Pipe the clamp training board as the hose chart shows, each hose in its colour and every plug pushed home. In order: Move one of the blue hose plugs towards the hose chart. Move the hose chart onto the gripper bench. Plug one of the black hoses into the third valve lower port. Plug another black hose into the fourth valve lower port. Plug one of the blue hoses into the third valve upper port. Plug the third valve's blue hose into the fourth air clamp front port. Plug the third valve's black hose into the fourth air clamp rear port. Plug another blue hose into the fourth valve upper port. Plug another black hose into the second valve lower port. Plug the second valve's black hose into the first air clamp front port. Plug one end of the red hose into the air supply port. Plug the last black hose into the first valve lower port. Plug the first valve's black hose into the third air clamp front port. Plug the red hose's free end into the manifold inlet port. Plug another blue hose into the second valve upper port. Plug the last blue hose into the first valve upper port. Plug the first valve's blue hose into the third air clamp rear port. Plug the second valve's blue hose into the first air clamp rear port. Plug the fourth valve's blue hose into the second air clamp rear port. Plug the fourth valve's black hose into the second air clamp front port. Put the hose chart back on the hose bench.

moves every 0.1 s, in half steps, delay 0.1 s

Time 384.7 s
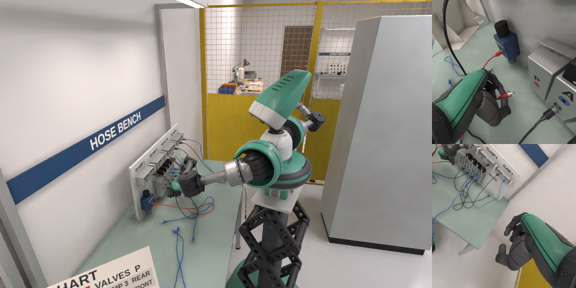C524 R571630649499600500400499509010t517529607i518565608m507544574r490541566l478539559e652623605 L437710539473595515538497592000t518465606i519444608m506455563r490458556l478458551e472650474

L502492523527478517500
L496492530531474522500e521546505
L488494530531472522500e541578508
L481500524530474520500t501491495i502509494e551588511
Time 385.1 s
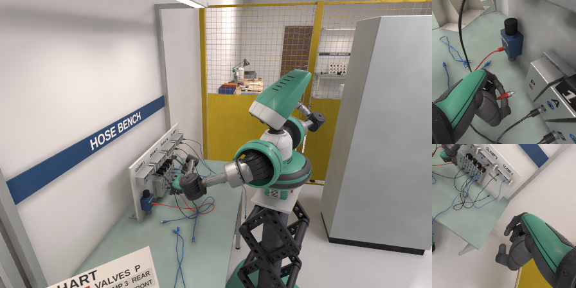C524 R571630649499600500400499509010t517529607i518565608m507544574r490541566l478539559e652623605 L436708545457586527523482596000t518465606i519444608m506455563r490457556l478458551e476659475

L476504514523480516500t501489494i502511493e543564511
L475506508514488510500t502487493i503513492e524532510
L481504503507494506500t502485492i503514491e511510507
Lt502486492
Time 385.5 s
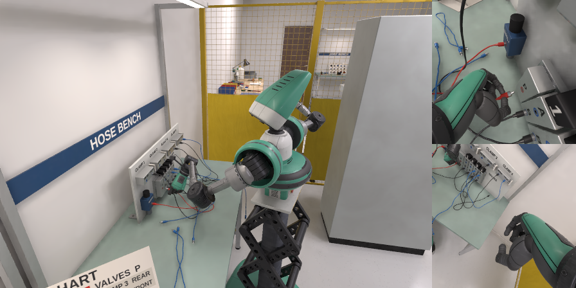C524 R571630649499600500400499509010t517529607i518565608m507544574r490541566l478539559e652623605 L431709547448579532515472595000t518465606i519444607m506455563r490457556l478458551e482667477

Lt501490495i502510494m500499499l500499500
Lt501492496i501508495
hold
hold
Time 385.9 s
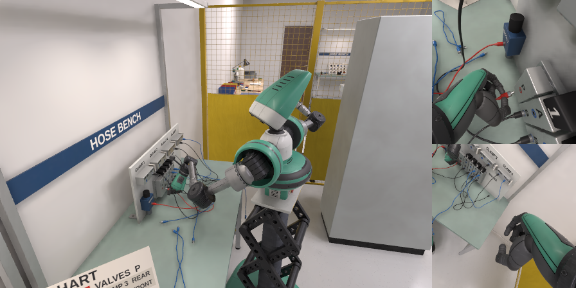C524 R571630649499600500400499509010t517529607i518565608m507544574r490541566l478539559e652623605 L431709547447579532515472595001t518465606i519444607m506454562r490457556l478458551e482667477

hold
hold
hold
hold
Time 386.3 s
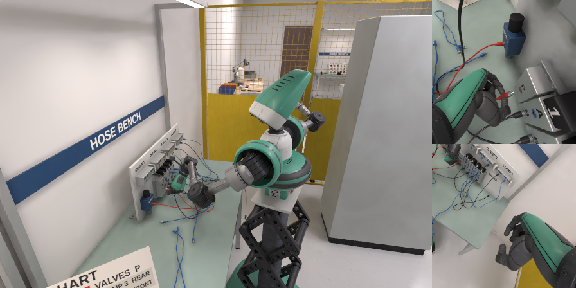C524 R571630649499600500400499509010t517529607i518565608m507544574r490541566l478539559e652623605 L431709547447579532515472595001t518465606i519444607m506454562r490457556l478458551e482667477

hold
hold
L494498500
L490498499e503504505
L488498499e506508508
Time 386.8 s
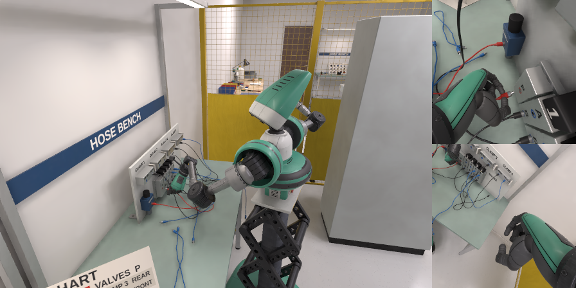C524 R571630649499600500400499509010t517529607i518565608m507544574r490541566l478539559e652623605 L430709547447579532515472595001t518465606i519444607m506454562r490457556l478458551e482667477

L490502499498500500500e508510508
L492502500e506508508
L494502500e507508506
L494498500e507506506
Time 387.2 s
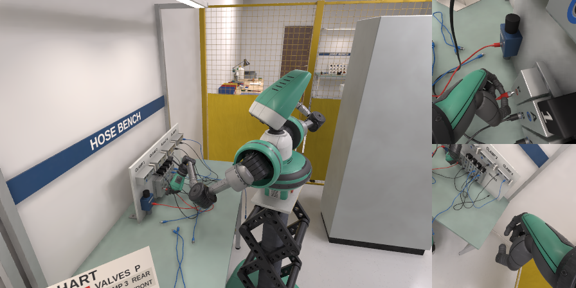C524 R571630649499600500400499509010t517529607i518565608m507544574r490541566l478539559e652624605 L428710547448579531515473595001t518465606i519444607m506454562r490457556l478458551e484669479

L493498502e509506506
L496494501e507506506
L498492500e507508504
L498490500e505506503
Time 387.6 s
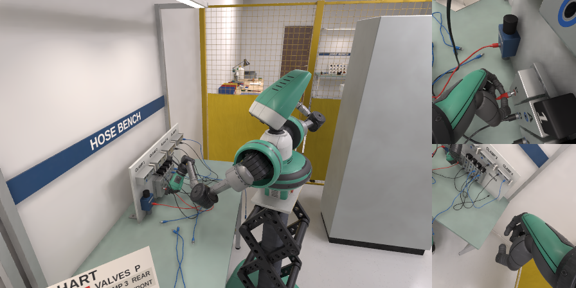C524 R571630649499600500400499509010t517529607i518565608m507544574r490541566l478539559e652623605 L427709547448579531515473595001t517465606i519444607m506454562r490457556l478458551e485670480

L498490500t502491496i502509495m500501501l500501500e505506503
L496490499t502489494i502511493
L497490497t503487493i503513492
L494490499t503485491i503515490
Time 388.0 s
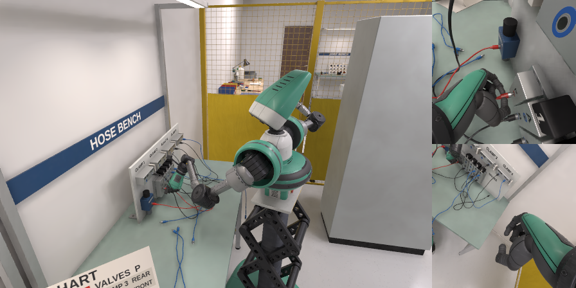C524 R571630649499600500400499509010t517529607i518565608m507544574r490541566l478539559e652624605 L427707547448579531515473595001t517465606i519443607m506455563r490457556l478458551e486671480

L494490499t503482489i503517489
Lt503480488i504519487
hold
L496494499
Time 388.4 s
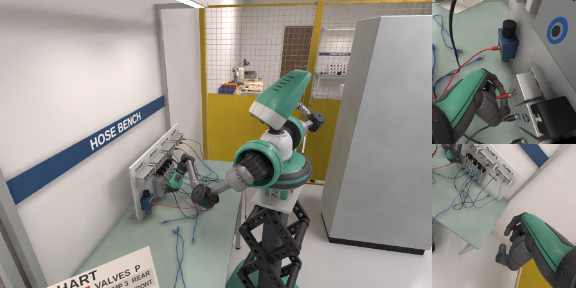C524 R571630649499600500400499509010t517529607i518565608m507544574r490541566l478539559e652624605 L427707547448580531515473595000t516464606i519443608m506455563r490457556l478458551e485671480

Lt504480487i504520486
hold
hold
hold
L494496500
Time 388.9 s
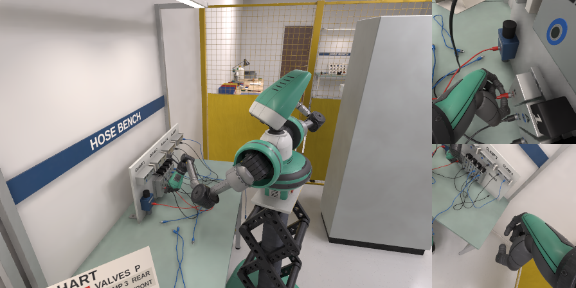C524 R571630649499600500400499509010t517529607i518565608m507544574r490541566l478539559e652624605 L427706547448580531515473595000t516464606i519443608m506455563r490457556l478458551e485671480

L492496500
L489494501
L487494503
L483496502
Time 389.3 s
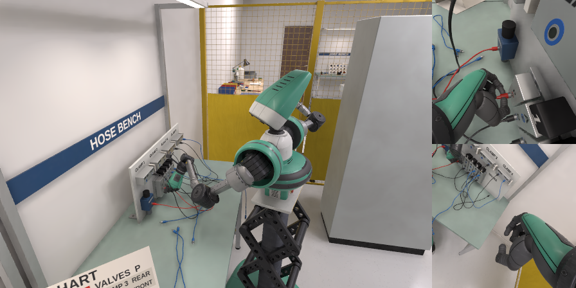C524 R572630649499600500400499509010t517529607i518565608m507544574r490541566l478539559e652624605 L426706547448580531515473595000t516464606i519443608m506455563r490457556l478458551e485670480

L481498503
L479498503
L479498503
L479496503
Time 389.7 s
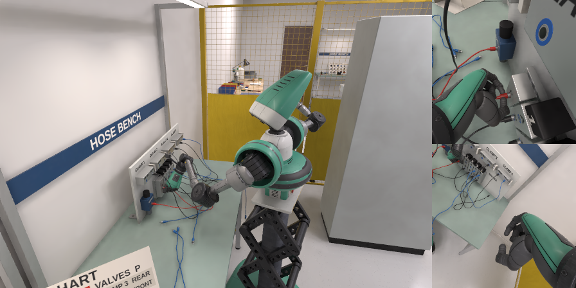C524 R572630649499600500400499509010t517529607i518565608m507544574r490541566l478539559e652624605 L425706548448580531515473595000t515464606i518443609m506455563r490457556l478458551e485670481

L479496503
hold
L484496500
L490496499
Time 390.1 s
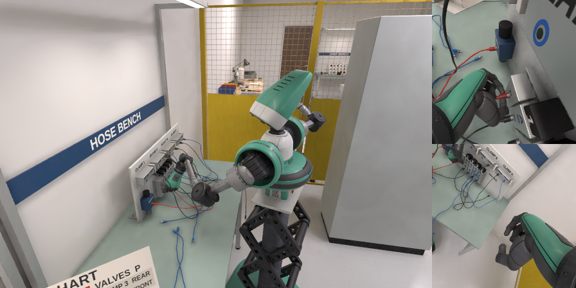C524 R572630649499600500400499509010t517529607i518565608m507544574r490541566l478539559e652624605 L425706548448579531515473595000t514464605i518443609m506455563r490457556l478458551e485670481

L497496497
L503498497
L505498497
hold
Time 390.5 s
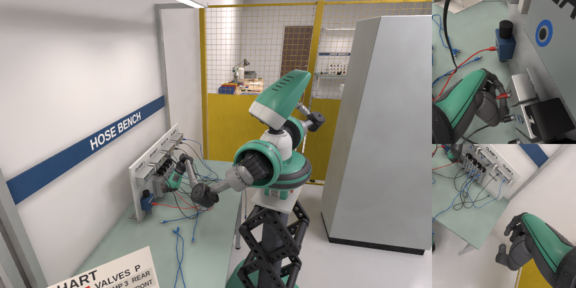C524 R571630649499600500400499509010t517529607i518565608m507544574r490541566l478539559e652624605 L425706547447579531515473595000t515464606i519443609m506455563r490457556l478458551e485670481

hold
Lt505479487i505521485
Lt504483490i503517488m500500501r500501501l501500501
Lt503494496i501506494m500501505r500502504l502502503
Lt502504500i499495498m500499508r500501506l501502505
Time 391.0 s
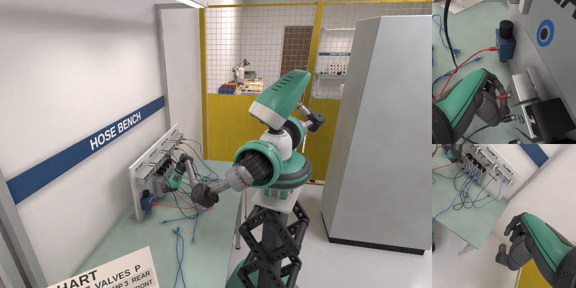C524 R571630649499600500400499509010t517529607i518565608m507544574r490541566l478539559e652624605 L425706547448579531515473595000t516464606i519443609m506456565r490458557l478459552e485670481

Lt502507501i499492499m500501509r500502506l501502507
Lt501508501i499491500r500501503
Lt500505500i499495500m500501504r500500502
Lt500501500i500499500r500500502l500500502
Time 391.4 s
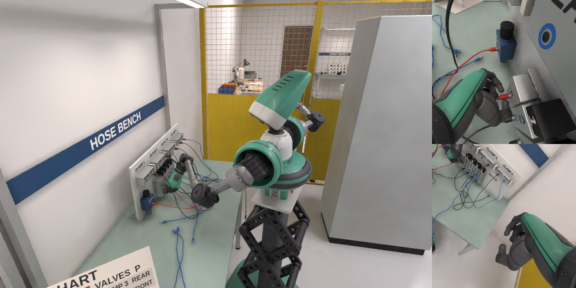C524 R571630649499600500400499509010t517529607i518565608m507544574r490541566l478539559e652624605 L425706547447579531515473595011t517472606i517434608m506457574r490459563l479461558e485670481

hold
L502496500501506502500r500500502
L506492501503514503500r500500502
L512490501507524506500
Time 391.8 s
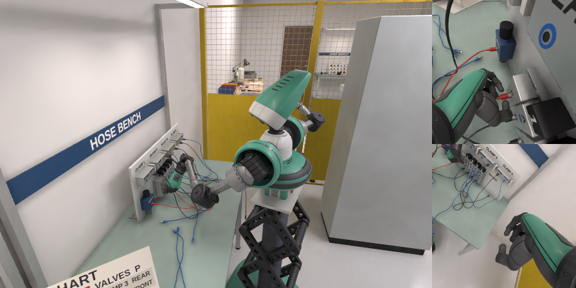C524 R571630649499600500400499509010t517529607i518565608m507544574r490541566l478539559e652624605 L426705548448578534519472594011t517471607i518435608m506457575r490459565l479461560e485671479

L518488501508532508500
L525484498510544511500e497506423
L529480499512552511500e496500410
L533478498513556514500e498496402
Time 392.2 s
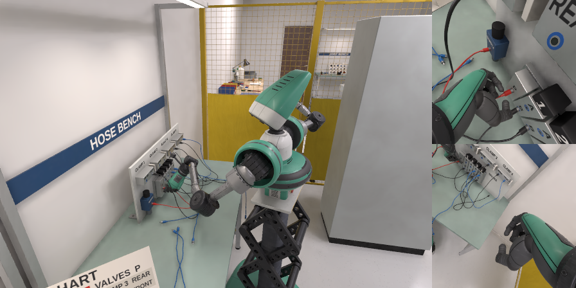C524 R571630649499600500400499509010t517529607i518565608m507544574r490541566l478539559e652623605 L430702548455572553547468582011t517471607i518435608m506457575r490459566l479461560e485672464

L540476496514556516500e503494400
L543474494514556518500e505486400
L543474494514556518500e508476403
L543474494514556518500e510468405
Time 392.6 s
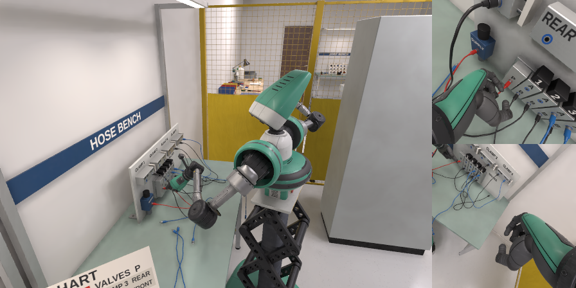C524 R571630649499600500400499509010t517529607i518565608m507544574r490541566l478539559e652623605 L439697548473562574578470554011t517471607i518435608m506457575r490459566l479461560e486670445

L543472492513556520500e509460409
L542472490513556522500e510452414
L538470489515556522500
L537468485515556522500
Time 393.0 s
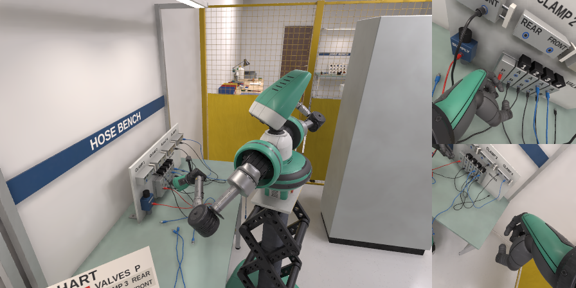C524 R571630649499600500400499509010t517529607i518565608m507544574r490541566l478539559e652623605 L449691547496552585596480517011t517471607i518435608m506457575r490459566l479461560e488661427

L536468480515554522500
L536468478515554522500
L535468476516554525500
L537468470516554525500
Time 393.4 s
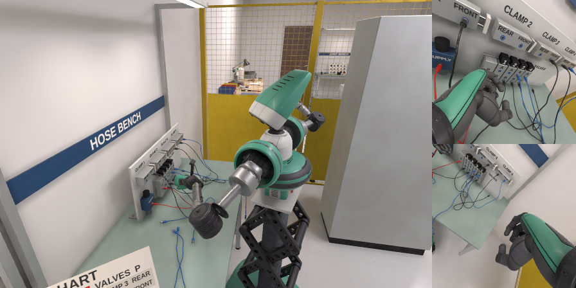C524 R571630649499600500400499509010t517529607i518565608m507544574r490541566l478539559e652623605 L458684543521545587597496478011t517471607i518435608m506457575r490459566l479461560e490649415

L534466463514554524500
L533464459514552526500
L532466456513552530500
L535470453511552532500
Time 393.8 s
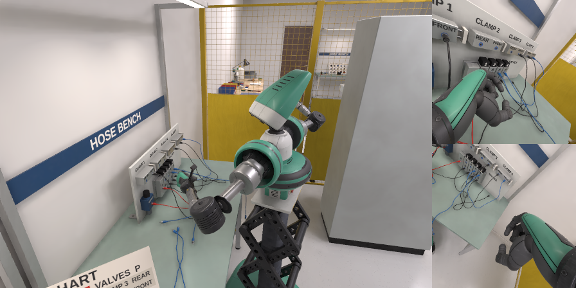C524 R571630649499600500400499509010t517529607i518565608m507544574r490541566l478539559e652623605 L466677536544543579582517445011t517471607i518435608m506457575r490459566l479461560e492637409

L532470446509552531500
L531474442506550533500
L530478438504550534500
L527486435501550535500
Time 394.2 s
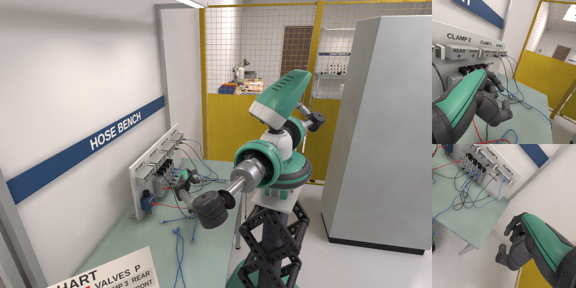C524 R571630649499600500400499509010t517529607i518565608m507544574r490541566l478539559e652623605 L474672524558552563552536422011t517471607i518435608m506457575r490459566l479461560e495629406

L524492432501550537500
L518498428499548537500
L515504425497548536500
L511510424494548538500
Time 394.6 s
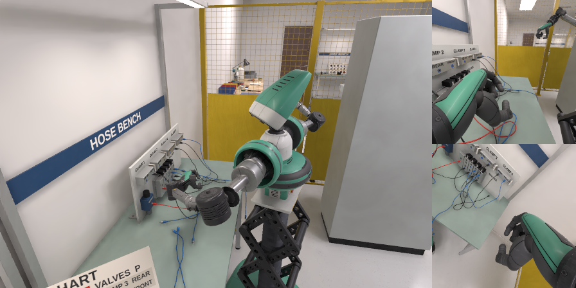C524 R571630649499600500400499509010t517529607i518565608m507544574r490541566l478539559e652623605 L480672509560568542512544411011t517471607i518435608m506457575r490459566l479461560e497625404

L505518423493548537500
L501528424491550535500
L496538427491550535500
L493544430491550535500
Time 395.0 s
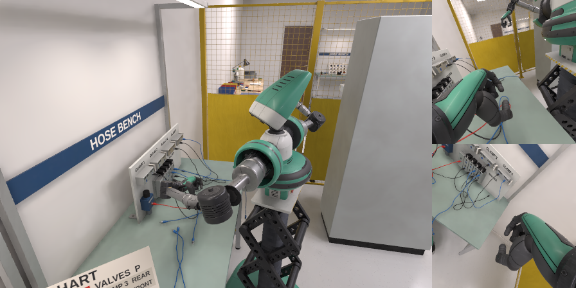C524 R571630649499600500400499509010t517529607i518565608m507544574r490541566l478539559e652623605 L481678492551584518471537412011t517471607i518435608m506457575r490459566l479461560e498623403

L488550433491550535500
L480556439492550533500
L475562446492552533500
L472566458492552531500
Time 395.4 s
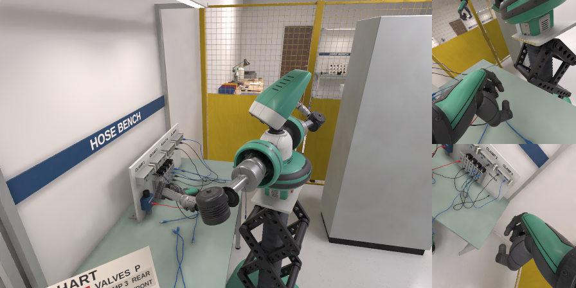C524 R571630649499600500400499509010t517529607i518565608m507544574r490541566l478539559e652623605 L478689478533594498435522427011t517471607i518435608m506457575r490459566l479461560e495626405

L473572468493554529500
L476576480496556526500
L481578487495558521500
L487572493496552516500
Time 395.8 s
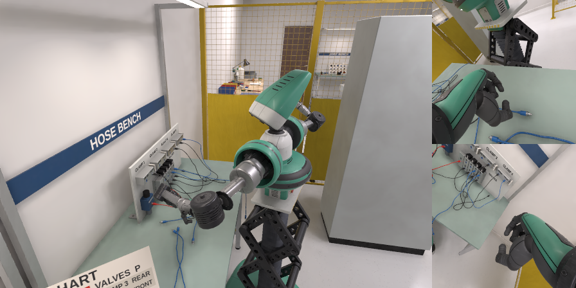C524 R571630649499600500400499509010t517529607i518565608m507544574r490541566l478539559e652623605 L474702473516598487412508453011t517471607i518435608m506457575r490459566l479461560e492632408

L494564499495546511500
L498550500496538507500
L500538502497528505500
L500522502497516503500
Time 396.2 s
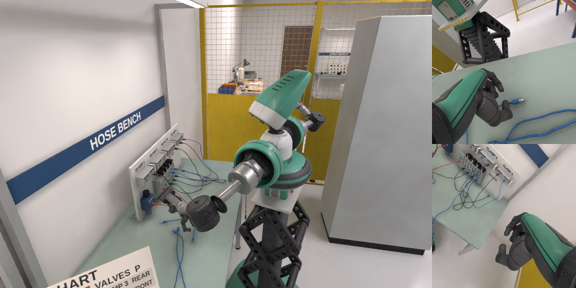C524 R571630649499600500400499509010t517529607i518565608m507544574r490541566l478539559e652623605 L472715472504598481401501484011t517471607i518435608m506457575r490459566l479461560e487642416

L500510500
L500502500
L500500500500500500500
hold
L499510496500504500500
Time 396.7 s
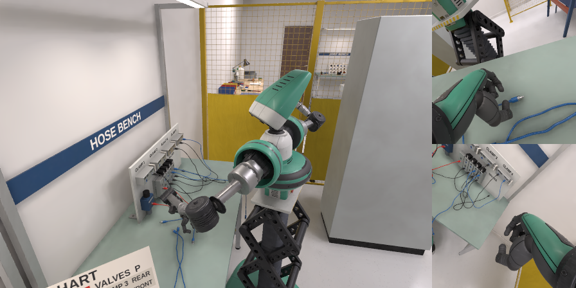C524 R571630649499600500400499509010t517529607i518565608m507544574r490541566l478539559e652623605 L472717472503598480401500487011t517471607i518435608m506457575r490459566l479461560e487643416

L499522489500512500500
L500530484500516500500
L501532482500516500500
L500530485500512500500
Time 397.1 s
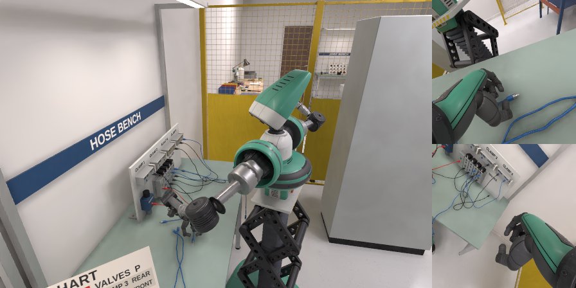C524 R571630649499600500400499509010t517529607i518565608m507544574r490541566l478539559e652623605 L472722469501598480400500496011t517471607i518435608m506457575r490459566l479461560e487645417

L500528494
L500520498
L500514500
hold
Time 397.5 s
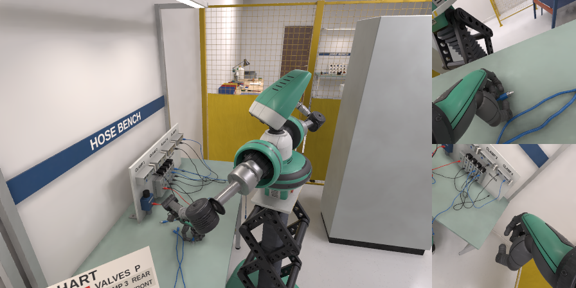C524 R571630649499600500400499509010t517529607i518565608m507544574r490541566l478539559e652623605 L472727468500598480400500499010t518471606i518435608m506457575r490459566l479461560e487647418

hold
Lt500499500i500501500
Lt500496500i501505500
hold
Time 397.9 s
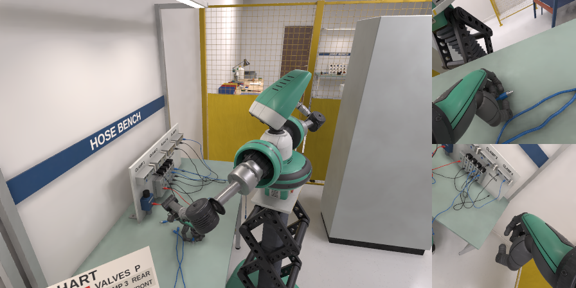C524 R571630649499600500400499509010t517529607i518565608m507544574r490541566l478539559e652623605 L472727468500598480400500499009t518470606i518436608m506457575r490459566l479461560e487647418

Lt499496500i500505500
Li500505500
L500496498i500505500
L500488500i500501500
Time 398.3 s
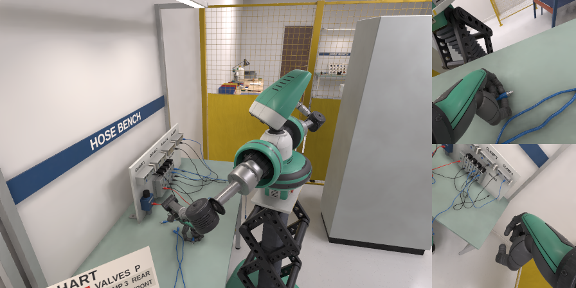C524 R571630649499600500400499509010t517529607i518565608m507544574r490541566l478539559e652623605 L472726468500598480400500499002t517467606i518442608m506457575r490459566l479461560e487647418

L500470500t501494497i501507496m500500498r500500498l500500498
L500452500t503487492i503512491m500500497r500500497
L500438500t502490494i502509494m500500497l501500497
L500432500t501492497i501508497m500500497r500500497l501499497
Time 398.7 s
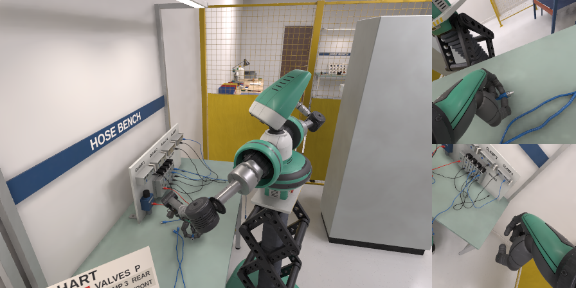C524 R571630649499600500400499509010t517529607i518565608m507544574r490541566l478539559e652623605 L472718468500598480400500499000t518465605i519444606m506457572r490459563l479461558e487643416

L500450500m500500497r500500497
L498476500t501489495i502510495m500500497r500500497l501500498
Lt501488494i502512494m500500497r500500497l500500498
Lt501492496i502508496m500500497l500500498
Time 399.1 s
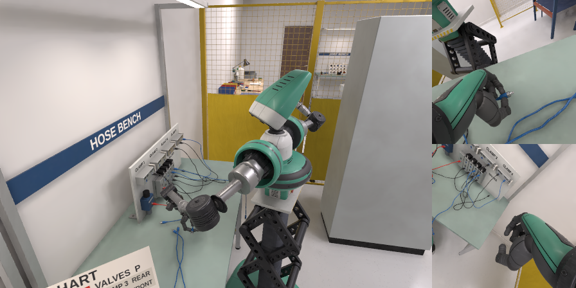C524 R571630649499600500400499509010t517529607i518565608m507544574r490541566l478539559e652623605 L472711468500598480400500499000t517465606i520444608m507457568r490459560l479461554e487641415

Lm500500497r500499497l500500498
Lm500500497l500499498
Lm500500497
L502498500m500499498r499499499l500499499
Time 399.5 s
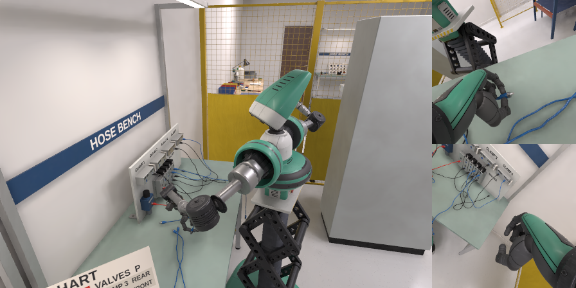C524 R571630649499600500400499509010t517529607i518565608m507544574r490541566l478539559e652623605 L472711468500598480400500499000t517465606i520444608m507456564r490459557l479460552e487641415

L505488503500494498500
L508472508502486499500
L513454516502476499500t502491495m500499499r500499499l500499499
L515440522500468498500
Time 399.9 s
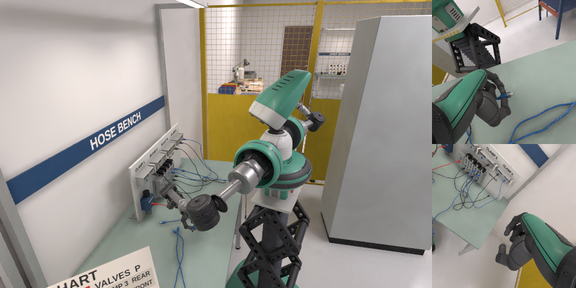C524 R571630649499600500400499509010t517529607i518565608m507544574r490541566l478539559e652623605 L473706470503598481401501490001t517465606i520444608m507455563r490458557l478459551e488638413

L519426532501460496500t502490495i500509495
L521416540503456495500t503488494i501511494
L521410547504458493500t503486492i502512492
L520410551502464490500t502484491i503514491
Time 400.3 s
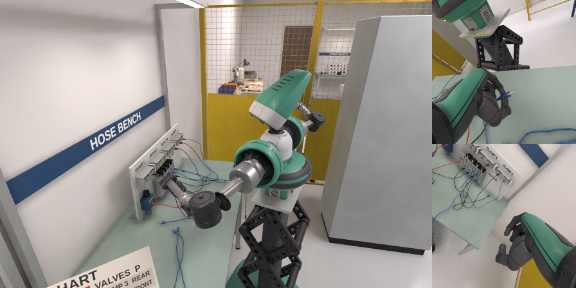C524 R571630649499600500400499509010t517529607i518565608m507544574r490541566l478539559e652623605 L478690478511598484408504462001t518465606i519444608m507455562r490457556l478458551e490633410

L517414556505472489500t502482489i503516489
L513420561505478489500t503481488i504517487
L511424569507484489500i504517488
L508428574506490491500t502481489
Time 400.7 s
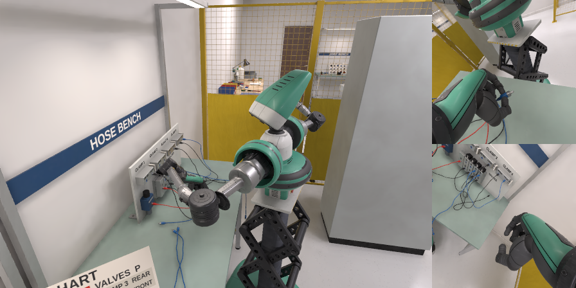C524 R571630649499600500400499509010t517529607i518565608m507544574r490541566l478539559e652623605 L481673490520597490416512448000t519464605i519444607m507455562r490457556l478458551e487633413

L504434580506496493500e458522553
L503438583505500497500
L502446589504504501500t502484490i504516489
L499456593503506505500t502482489i504517488
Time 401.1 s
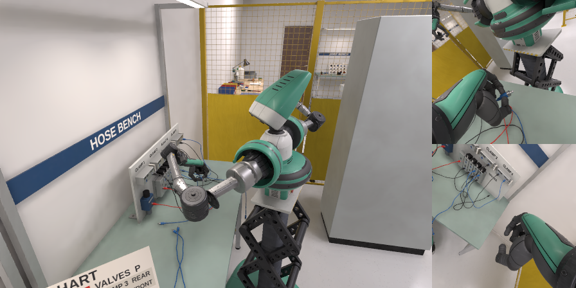C524 R571630649499600500400499509010t517529607i518565608m507544574r490541566l478539559e652623605 L482660507522597493416515447000t519464605i519444608m507455562r490457556l478458551e478638426

L494470597502508509500
L486484602502510515500
L480506602500514523500
L475524599497518528500
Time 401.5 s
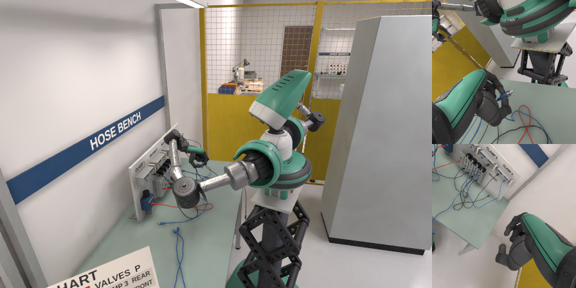C524 R571630649499600500400499509010t517529607i518565608m507544574r490541566l478539559e652623605 L479657528512599492411507454000t519464605i519444608m507455562r490457556l478458551e469639448

L472542592495524534500
L472552584496530538500
L472556569498536539500
L469554558500540539500
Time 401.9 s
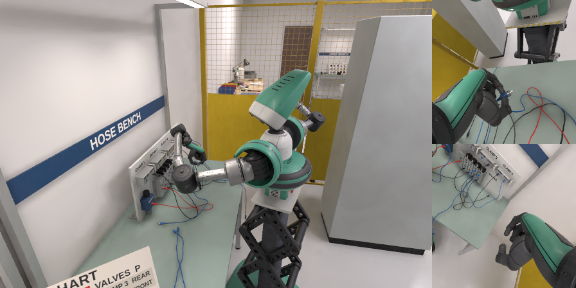C524 R571630649499600500400499509010t517529607i518565608m507544574r490541566l478539559e652623605 L473666545487598488405484473000t519464605i519444608m507455562r490457556l478458551e467638469

L470552546501544535500e502476550
L471552540502546533500e502474540
L473550534503548530500
L474548530501550527500
